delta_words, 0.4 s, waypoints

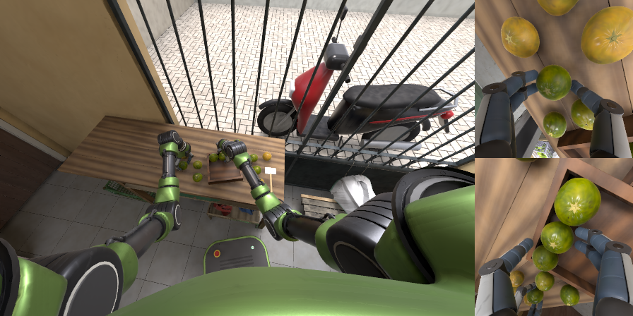R -85 787 521, -18 96 23, 59 29 -76, 65, tips 0 -41 145, 12 41 147, -12 41 147. L -314 802 459, -21 95 -23, 64 31 70, 46, tips 0 32 145, 12 -32 146, -12 -31 146. Base. Camera 845, 0 85 53, 100 0 0

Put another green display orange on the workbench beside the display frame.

R down 14 near 1 tipaway 0 open 1t500500500i500500500m500500500 L down 12 tipaway 0 close 14t500492498i500507499m500506499 B500500500
